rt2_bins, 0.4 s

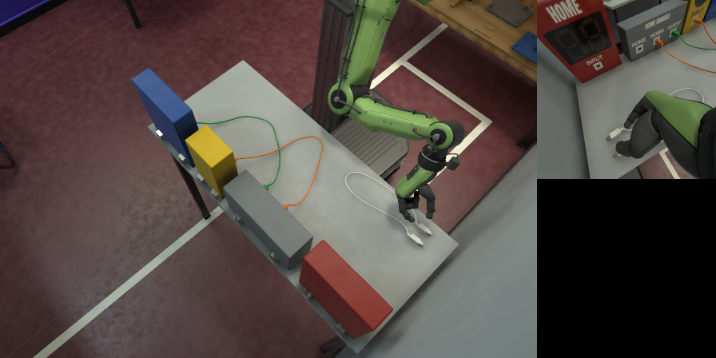R 512 -431 73, 70 -11 -71, -54 -73 -42, 16, tips 15 25 125, 15 68 125, 7 44 74, -10 40 66. Camera 549 -933 1029, -35 26 -90, 64 76 -3

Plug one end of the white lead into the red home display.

0 118 112 118 90 140 191 214 128 128 128 128 128 128 128 128 128 128 128 128
